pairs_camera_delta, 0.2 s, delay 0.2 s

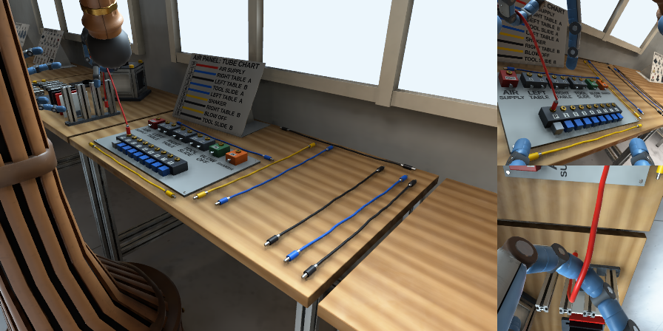R -529 -353 1316, -4 81 59, -100 0 -6, 0, tips 0 -8 163, 129 0 170, 1 7 163, -128 0 170. L -663 -279 1169, 98 -10 16, 4 -71 -70, 195, tips 0 110 179, 110 0 179, 0 -109 179, -109 0 179. Camera 505, 0 -90 -44

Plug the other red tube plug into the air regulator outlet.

R: position x=+1 y=-5 z=-2 rotation rx=+0.3 ry=-0.2 rz=+0.0 thumb thumb_x=+0 thumb_y=+3 thumb_z=-3 index index_x=-7 index_y=+0 index_z=+4 middle middle_x=-1 middle_y=-5 middle_z=-4 ring ring_x=+7 ring_y=+0 ring_z=+5 | L: position x=+0 y=+0 z=+0 thumb thumb_x=+0 thumb_y=+1 thumb_z=+0 index index_x=+0 index_y=+0 index_z=+0 middle middle_x=+0 middle_y=+0 middle_z=+0 ring ring_x=-1 ring_y=+0 ring_z=+0
